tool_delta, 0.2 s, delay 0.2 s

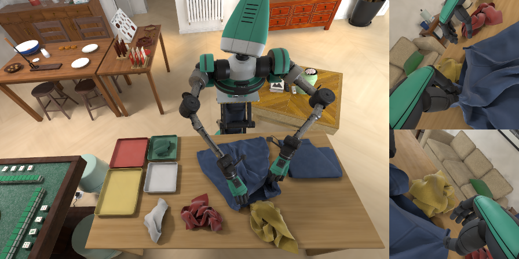R 147 999 327, 7 99 -12, 50 -14 -85, 36, tips 15 21 125, 21 72 126, 4 72 125, -13 73 122, -28 75 109. L 324 991 426, -3 100 -4, 58 5 81, 0, tips 13 -50 123, 22 -55 127, 3 -59 124, -12 -50 118, -26 -53 107. Base. Camera 1108, -7 79 61, 100 9 0

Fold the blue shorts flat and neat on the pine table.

R505530518500497522500t500500500i500500500m500500500r500500500l500500500 L500500500t507470482i497525489m501512494r500500500l500500500 B500500500
